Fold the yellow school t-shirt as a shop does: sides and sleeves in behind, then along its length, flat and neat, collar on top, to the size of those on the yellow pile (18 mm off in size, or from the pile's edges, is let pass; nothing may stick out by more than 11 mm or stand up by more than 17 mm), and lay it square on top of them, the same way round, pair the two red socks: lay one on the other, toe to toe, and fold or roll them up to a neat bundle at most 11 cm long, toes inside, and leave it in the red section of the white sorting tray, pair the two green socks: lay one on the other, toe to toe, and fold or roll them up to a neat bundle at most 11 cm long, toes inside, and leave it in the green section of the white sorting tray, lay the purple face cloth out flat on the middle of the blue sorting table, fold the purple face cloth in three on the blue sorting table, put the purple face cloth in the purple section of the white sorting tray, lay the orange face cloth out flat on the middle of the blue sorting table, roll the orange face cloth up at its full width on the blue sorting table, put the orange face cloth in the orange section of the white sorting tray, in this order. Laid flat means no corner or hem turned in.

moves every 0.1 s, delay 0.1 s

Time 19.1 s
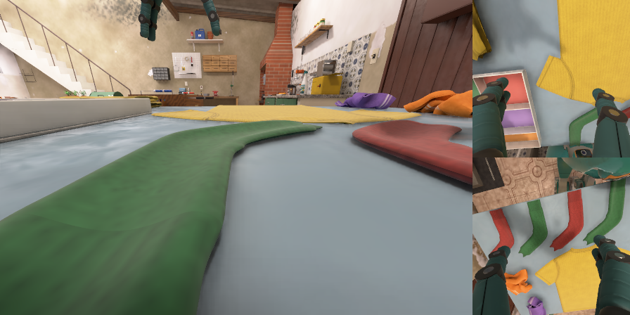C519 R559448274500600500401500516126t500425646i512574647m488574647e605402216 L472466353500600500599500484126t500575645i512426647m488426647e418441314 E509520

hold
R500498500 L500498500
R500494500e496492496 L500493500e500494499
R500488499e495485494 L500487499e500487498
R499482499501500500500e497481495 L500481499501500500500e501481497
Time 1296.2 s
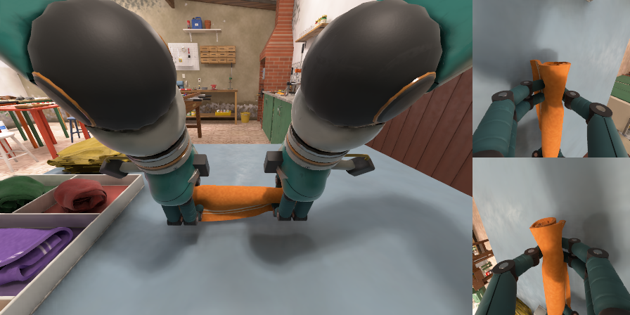C524 R521547314501580559499559420013t500485645i512514646m488515646e583459283 L481547312500580560502440580017t500517644i512483646m488483646e423453285 E500524

R499503503515500499500 L500503502515500500500e508517505
R499501502514500500500m500497500 L500501503514500499500e508515504
Rt500504499 L500502501
R501500501503500500500i500498499
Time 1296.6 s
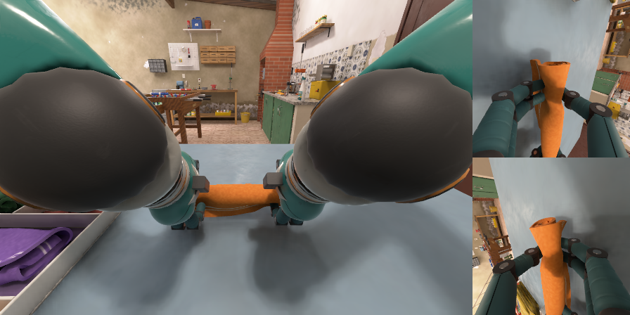C524 R521548315501569573499573431012t500485645i512514646m488514646e580465285 L481548314501569573501427569017t500517644i512483646m488483646e426459287 E500524

Ri500497499
Rt500505498m500497499
hold
hold
R499501498501500500500 L499501499502500500500
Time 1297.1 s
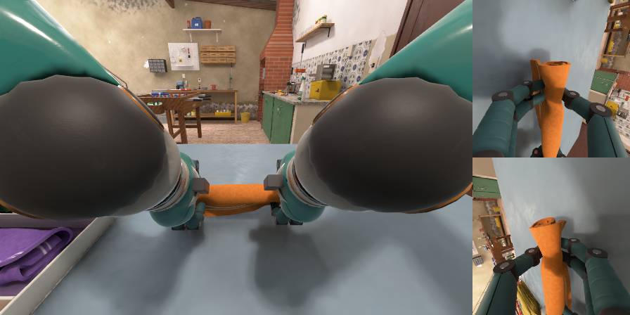C524 R521548315502568573499573432012t500485645i512514646m488514646e580465285 L481548314501569573501427569017t500517644i512483646m488483646e426459287 E500524

R499503496502500500500 L498502497504500500500
R499505495503500500500 L499504494504500500500
R499505494503500501500 L499504493503500500500
R500505493 L500505493
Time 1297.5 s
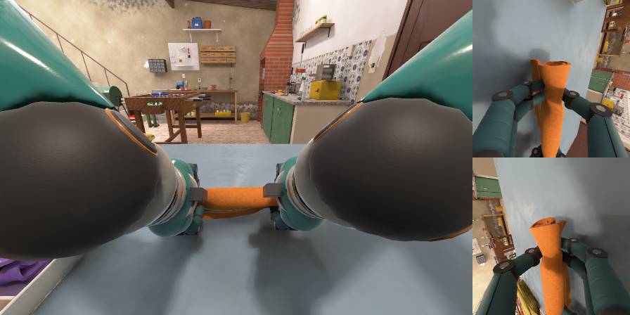C524 R520549313501566576499576434012t500485645i512514646m488514646e579468285 L480549312501565576501424565017t500517644i512483646m488483646e427462287 E500524

R501505493500500500500 L500505493
R500505492498500499500 L500504492498500500500
R500503491495500500500 L501503491495500500500
R500502492492500500500 L501503491492500500500
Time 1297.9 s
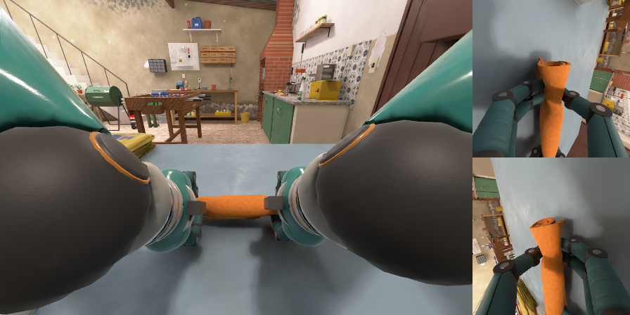C524 R520551309501568573499573432012t500485645i512514646m488514646e579469285 L481551308501567574501426567017t500517644i512483646m488483646e427464287 E500524

R500502493490500500500e504489499 L500503491489500500500e496489498
R500503493488500500500e504488498 L499503492487500500500
R500504494486500500500e506489498 L499503492487500501500
R500504495486500500500e506490498 L500504494487500501500
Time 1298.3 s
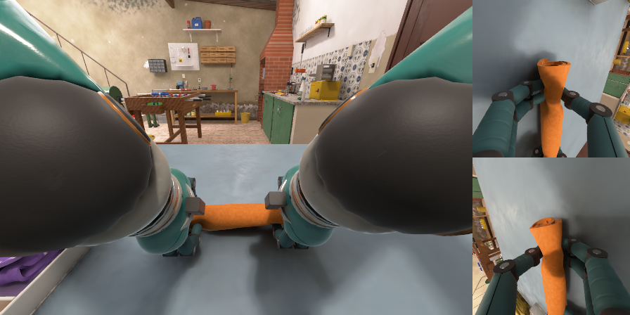C524 R520553306501580561499561420011t500486645i512514646m488514646e581465284 L480553304501579561501439579017t500517644i512483646m488483646e425460286 E500524

R500504495487500500500t500504499e506491498 L500504496486500500500
R500502497491500500500e504493498 L500502498490500499500
R500501498495500500500e502497500
Re501499500 L500501499499500500500
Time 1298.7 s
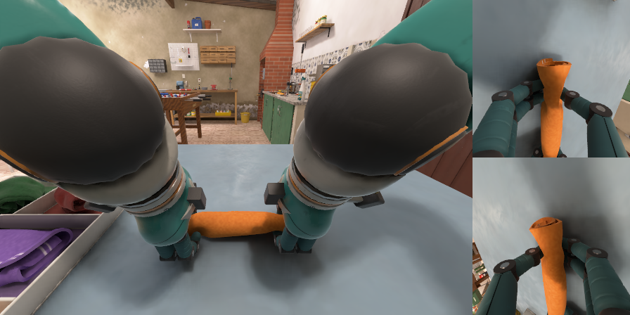C524 R520554305501587549499549413011t500486645i512514646m488514646e582463284 L481554303501587550501450587016t500517644i512483646m488484646e423457286 E500524

hold
hold
Rt500503499m500497499 L500501500499500500500
R500500499498500501500t500499500i500499500m500500499 L500500500497500500500t500497500
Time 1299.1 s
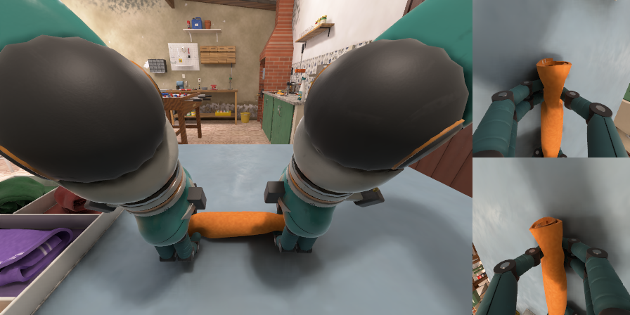C524 R520554304501587549499549413011t500486645i512514646m488514646e582463284 L481554302501587549501451587016t500517644i512483646m488484646e423457286 E500524

R500500499494500501500t500495501i500504501m500504500 L500499500493500500500t500498500i500501500m500501500
R500500500491500500500t500496501i500502500m500502500 L500500500490500501500t500501500i500499500m500499500
R500499500489500500500t500491500i500508500m500508500 L500500501489500501500t500507501i500494501m500494501
R500499499488500500500t500495500i500504500m500503500 L500500501489500500500t500504501i500498501m500497501
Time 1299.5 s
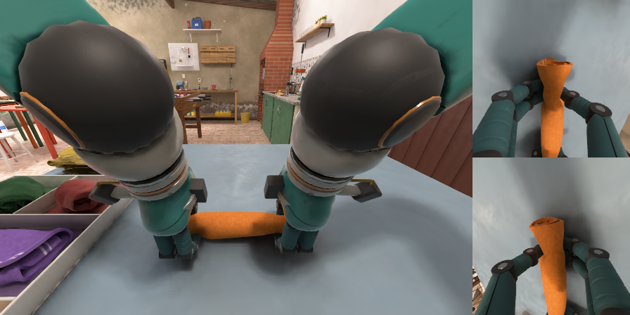C524 R520554304500592538499538408021t500481645i512518647m488519647e584461283 L481554302500592538502462592021t500519645i512481646m488482646e422454285 E500524

R500500498489500500500t500488500i500509500m500509500 L500500501490500500500t500510500i500491500m500490500
R500500498490500500500t500497500i500502500m500502500e500494500 L500500500491500500500t500502500i500498500m500498500
R500500500492500500500t500492500i500509500m500509500e499495500 L500500500492500500500t500509500i500491500m500491500
R500500501494500500500t500499500i500503500m500502500 L500500500493500500500t500502500i500498500m500498500
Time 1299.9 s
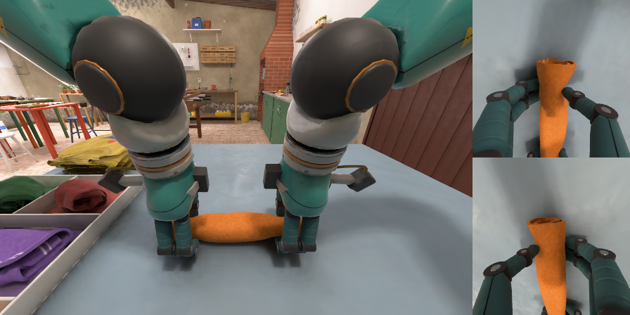C524 R520554303500597524498524403036t500472645i512525647m488525647e584459283 L481554302500597525502475597034t500526645i512475647m488475647e421453285 E500524

R500500501495500500500t500493500i500509500m500508500 L500500501495500500500t500509500i500491500m500491500
R500501501496500501500i500506500 L501500501495500499500t500506500
R499500501497500501500
L500500501499500500500
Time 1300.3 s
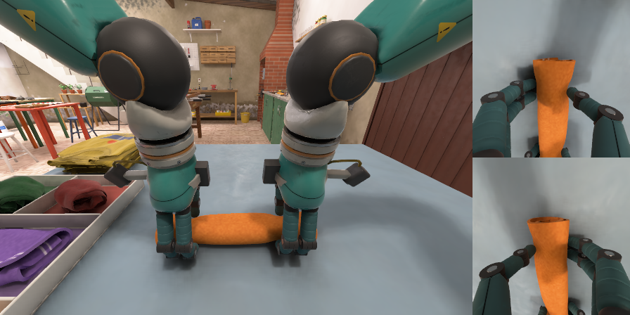C524 R520554303499598518498518402049t500466645i512533647m488532647e584459283 L481554302500598518502482598050t500534645i512467647m488467647e420453284 E500524

hold
L500500500
hold
Rt500498500i500502500m500502500 Lt500502500i500498500m500498500
R500500500499500499500t500494500i500506500m500506500 L499499500499500500500t500506500i500494500m500494500
R500499500498500499500t500499500i500502500m500502500 L498499500498500500500t500502500i500498500m500498500
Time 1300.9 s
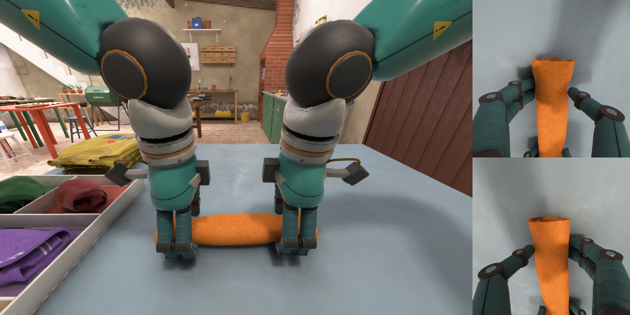C524 R520554303500598518498518402052t500465645i512534647m488534647e584459283 L481554302500598518502482598053t500536645i512466647m488466647e420453284 E500524

R500495502496500499500t500492500i500508500m500508500 L498496502497500500500t500508500i500492500m500492500e500495499
R500492503495500499500t500498500i500502500m500502500 L499492503495500500500t500502500i500498500m500498500
R501489504493500500500t500491500i500508500m500509500 L500489503493500500500t500508500i500492500m500492500
R501489504492500500500t500499500i500502500m500502500 L500489503492500500500t500502500i500498500m500498500
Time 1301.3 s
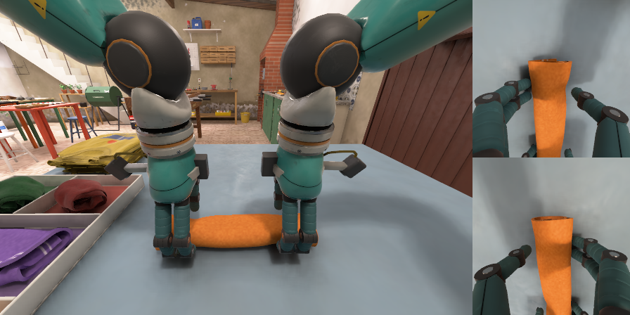C524 R520552304501599512499512401063t500459645i512540647m488539647e584457283 L480552303500599512502488599064t500541645i512460647m488460647e420451284 E500524

R501490504493500500500t500494500i500506500m500506500 L501490503492500500500t500505500i500494500m500494500
R500492502494500500500 L501492503493500500500
R500494501496500500500 L501495501496500500500t500503500i500497500
R500498500498500500500 L500498500
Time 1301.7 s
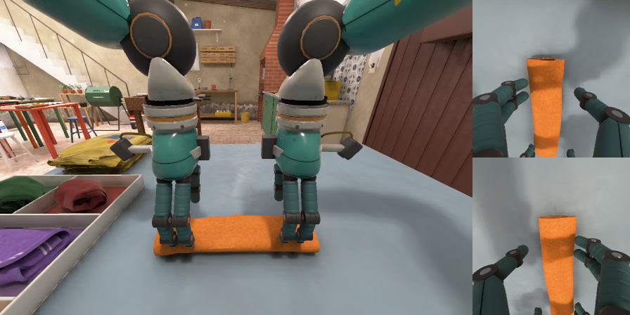C524 R520548305501600502498502400075t500453646i512545647m488545647e584457283 L481548304500600502502498600075t500546646i512454647m488454647e419451284 E500524

hold
hold
R500500500
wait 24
R501502499t500499500i500501500m500501500 L499502500
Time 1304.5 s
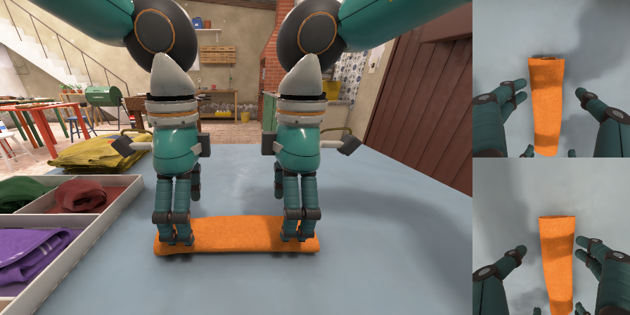C524 R520548305501600501498501400076t500453646i512546647m488546647e584457283 L480548304500600501502499600076t500547646i512454647m488454647e419451284 E500524

R501504497499500501500 L498504499499500500500
R502506494 L497506498
R502507493t500501500 L497507497499500500500t500498500i500502500m500503500
R502508495t500504500i500497500m500497500 L498508497t500496500m500502500
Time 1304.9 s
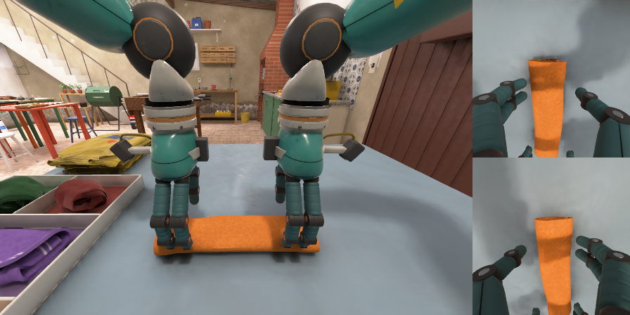C524 R521550303500600500498500400077t500452646i512547647m488546647e585458282 L479550303500600500502500600076t500547646i512454647m488454647e419452284 E500524

R501508497499500500500t500502500i500498500m500498500 L499510498499500500500t500498500m500502500
R500508498t500503500i500498500m500498500e498502501 L500511499t500497500i500503500m500502500
R500509499t500499500i500500499e497502502 L501511499t500501500i500501500m500501500
R500508500t500499500 L500509499t500501500
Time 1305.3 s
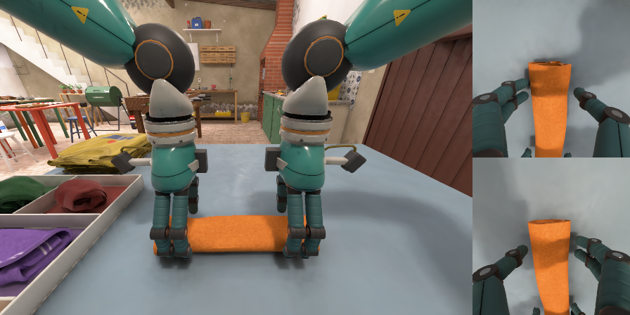C524 R521553302500600499498499400073t500455646i512545647m488545647e584459283 L479554302500600499502501600070t500544646i512457647m488456647e419455285 E500524

R500507500t500499500 L499508499t500501500
R500505500 L500505500500500500500
R500505500499500500500i500500501 L500504500
R501503500
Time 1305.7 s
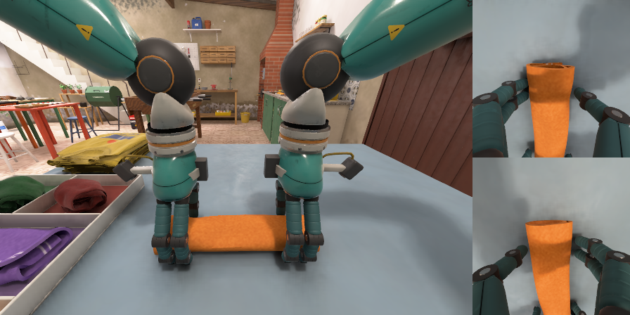C524 R521556302500600499498499400074t500454646i512545646m488545647e584461283 L479557302500600499502501600071t500545646i512457647m488456647e420457285 E500524

hold
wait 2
R500501500t500505500i500495500m500495500 L501499499t500499500i500501500
R500502501501499500500i500491500 L502498499499500500500t500495500i500503500m500503500
R499501501t500505500i500496500m500495500 Lt500497500
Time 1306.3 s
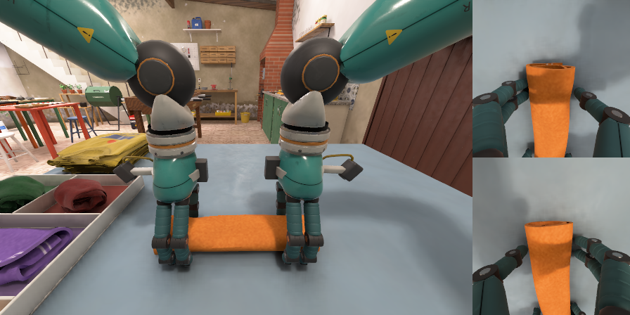C524 R522556302500600499498499400069t500456646i512543647m488542647e584461283 L479557302500600499502501600071t500544646i512457647m488456647e420456285 E500524

R499500500500500500500t500508500i500495500m500495500 L501499500t500492500i500509500m500508500
Rt500505500i500495500m500495500 Lt500495500i500505500m500510500
R499500500t500508500m500491500 L500499500t500492500i500508500
R499500500499500500500t500505500i500495500m500495500 L500499500499500500500
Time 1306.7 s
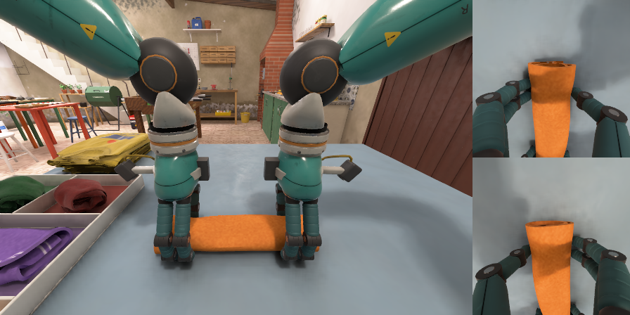C524 R521556302500600499499499400056t500463646i512536647m488537647e584461283 L480556302500600498502502600056t500537646i512464647m488465647e420456285 E500524

R500500500497500500500t500505500i500495500m500495500 L500499500497500500500t500495500i500505500m500506500
R500500502494500500500t500505500i500494500m500495500 L499499501494500501500t500495500i500505500
R500499504490500500500t500505500i500494500m500495500 L499499504491500501500t500497499i500502499m500502499
R500498506487500500500t500503499i500497499m500497499 L500499506487499500500t500494499i500505499m500505499
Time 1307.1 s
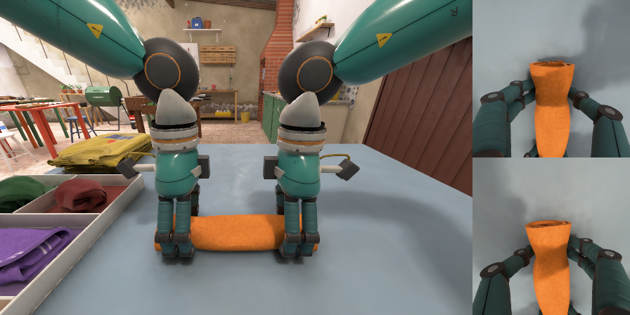C524 R521556302500600494499494400046t500469646i512531647m488531647e583462284 L480556302499600494502506600045t500532646i512469647m488470647e420457285 E500524

R500497506485500500500t500507499i500495499m500495499 L500498506484500500500t500494499i500505499
R500498506486500500500i500495499m500495499 L500498506485500500500
R500498506488500500500t500505499 L501497506488500500500t500496500i500504500m500504500
R500498506489500500500t500503500i500496500m500497500 L501498506489500500500t500496500i500504500m500504500
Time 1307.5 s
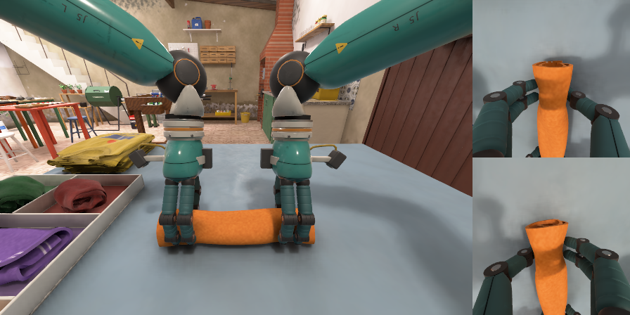C524 R521555305500596472499472404032t500476645i512525646m488525646e579468285 L480555304499596471501529596034t500525645i512474646m488474646e424465287 E500524

R500498506490500500500i500498500 L501498507490500500500t500498500
R500499503493500500500 L500500504494500500500t500499500
R500500501i500499500m500499500 L500500502498500500500
hold
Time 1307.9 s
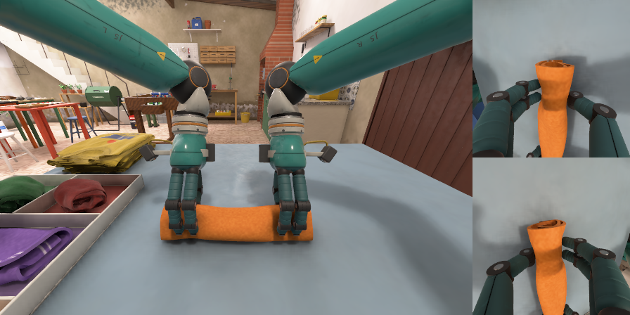C524 R521554306499592460499460408029t500478645i512523646m488523646e575471286 L480554306499592460501540592028t500523645i512477646m488478646e427468287 E500524

hold
Lt500501500
Rt500499500
R501499501502500500500t500498500i500501500m500501500 L499501501502500500500t500502501i500499501m500499501
R502498502503500500500t500496500i500503500m500503500 L499501502504500500500t500504501i500496501m500496501
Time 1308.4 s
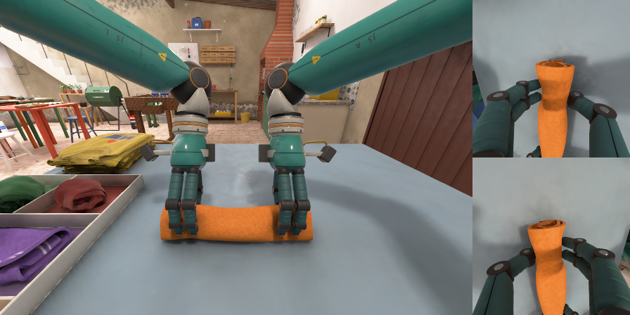C524 R521555306500592461499461408029t500477645i512523646m488523646e575471286 L480554306499592460501540592029t500523645i512477646m488478646e427468287 E500524

R501499503504500500500t500493500i500506500m500506500 L499500503505500500500t500506500i500494500m500494500
R500500503505500500500t500495500m500504500 L500500503505500500500t500504500i500496500m500496500
R500500502505500500500t500494500i500506500m500506500 L500500503505500500500t500506500i500494500m500494500
R500499501505500500500i500505500 L500500502505500500500t500504500m500496500
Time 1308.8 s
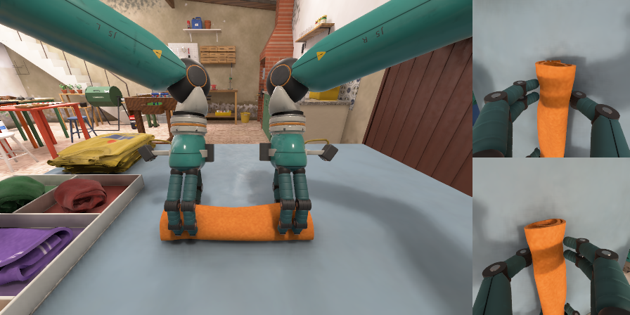C524 R522554307500594467499467406040t500471645i512528646m488528646e577469285 L480554307499594467501533594039t500529645i512472646m488472647e426466287 E500524

R500500502505500500500t500494500i500506500m500506500 L500500502505500500500t500506500i500494500m500494500e498492499
R501500503504500500500 L500500502504500500500i500496500m500496500e499492499
R500500502503500500500t500495500i500505500m500505500 L500500502504500500500t500505500i500495500m500495500
R500500502503500500500t500496500i500504500m500504500 L500500502503500500500i500496500m500496500
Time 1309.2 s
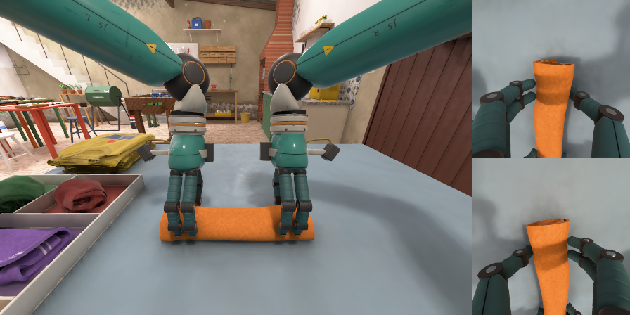C524 R522554308499596473499473404052t500465645i512534646m488534646e578468285 L480555308499596473501527596051t500535645i512467646m488467647e425463287 E500524

R500500502503500500500t500496500i500504500m500504500 L500500502503500500500t500504500i500496500m500496500
R500500501503500500500 Lt500503500i500497500m500496500
L500500500501500500500
R500500501
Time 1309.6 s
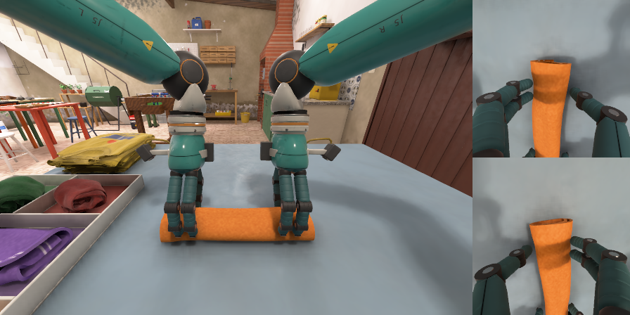C524 R522554309500597477499477403060t500461645i512538646m488538646e579467285 L480555309499597477501523597059t500539645i512463646m488462647e425463287 E500524

Li500499500
hold
hold
R501500499t500497500i500503500m500503500 L500500500501500499500t500503500i500497500m500498500
R501500498501501500500t500496500i500504500m500504500 L500500499502500499500t500504500i500496500m500496500
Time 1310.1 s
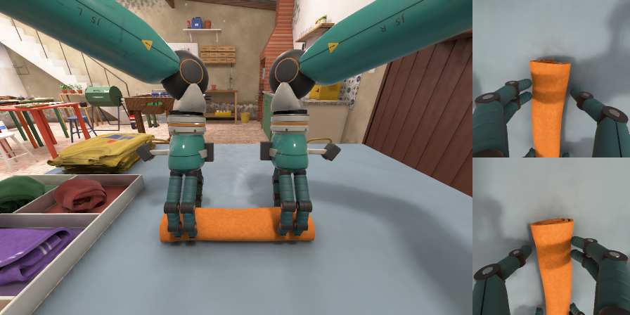C524 R522554309500597477499477403060t500461645i512538646m488538646e579467285 L480555309499597477501523597061t500539645i512462646m488461647e424462287 E500524

R500501497504501500500t500494500i500506500m500506500 L500500498504500500500t500506500i500494500m500494500
R500501497506500500500t500497500i500504500 L500500496506500500500t500504500i500496500m500496500
R500501496508500500500t500494500i500506500m500507500 L501500495508500500500t500506500i500494500m500494500
R500501496510500500500t500497500i500504500m500504500 L501501495510500500500t500504500i500496500m500497500
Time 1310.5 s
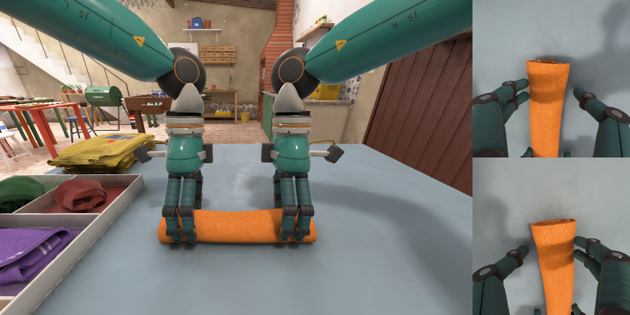C524 R522555308500599484498484401071t500455645i512543646m488544646e581464284 L480555308500599484501516599071t500545645i512456646m488456647e422459286 E500524

R500502496510500500500t500494500i500506500m500505500 L500502496510500500500t500505500i500494500m500495500
R499502497509500501500 L500502498509500499500i500496500
hold
R500500500502500500500 L500500499502500500500
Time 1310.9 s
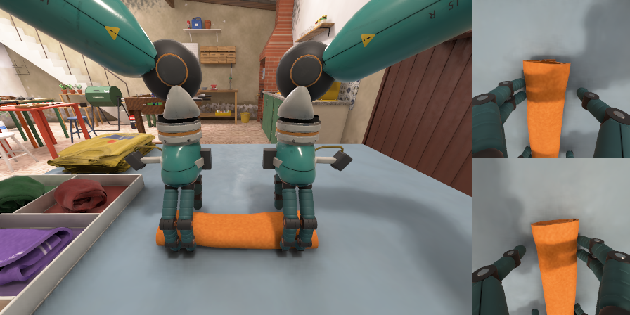C524 R522555307499600497498497400082t500450645i512549646m488549646e583462283 L480555307501600498502502600082t500550645i512451647m488451647e421456285 E500524

L500500500
hold
hold
hold
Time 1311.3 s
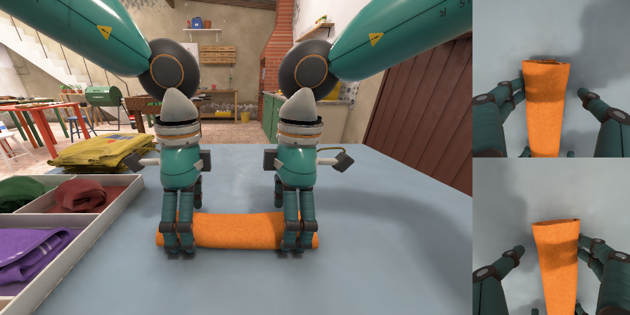C524 R522555307499600498498498400083t500449645i512550646m488549646e583462283 L480555307500600499501501600083t500550645i512450647m488451647e421456285 E500524

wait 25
R500501497501499500500t500504500i500498500m500498500 L499501499t500497500i500501500
R500502495501499499500t500508500i500496500m500495500 L499502497501500501500t500493500i500504500m500503500
R501503495t500506500i500494500m500494500 L499503496t500496500
R501502496t500507500i500491500m500491500 L500502497t500493500i500509500m500508500
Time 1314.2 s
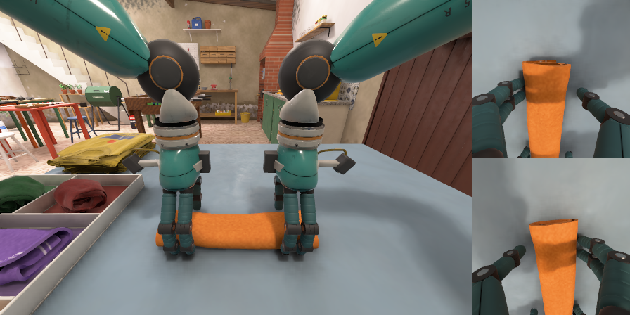C524 R522556306500600499499499400076t500454645i512547646m488546646e583462283 L480556306500600499502501600077t500546645i512452647m488452647e422456285 E500524

R501501497t500507500i500489500m500494500 L500501498499500500500t500492500i500511500m500512500
Rt500507500m500492500 Li500512500m500512500
R500500499 L500500499i500505500m500505500
R500500499499500500500t500504500i500495500m500492500 L500501499t500496500i500505500m500505500
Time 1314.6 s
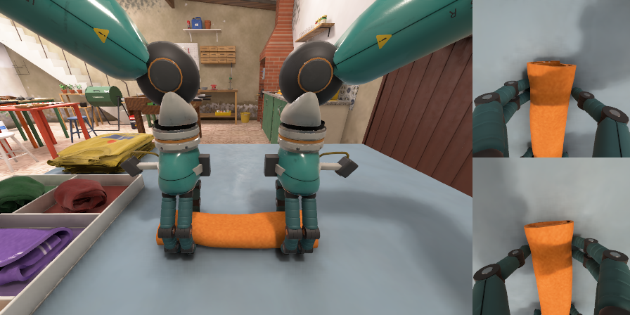C524 R522556305500600499499499400059t500462645i512537646m488538646e583462283 L480556305500600499501501600058t500539645i512464647m488463647e421456285 E500524

R500499500498500500500t500505500i500495500m500495500 L500501499499500500500t500495500i500505500m500505500
R500499501497500500500i500495500m500495500 L500500500497500500500t500495500m500505500
R500499502494500500500t500505500i500495500m500496500 L500498502494499500500t500495500i500505500m500506500
R500499503491500500500t500505500i500495500m500495500 L500498504491500500500t500495500i500505500m500505500
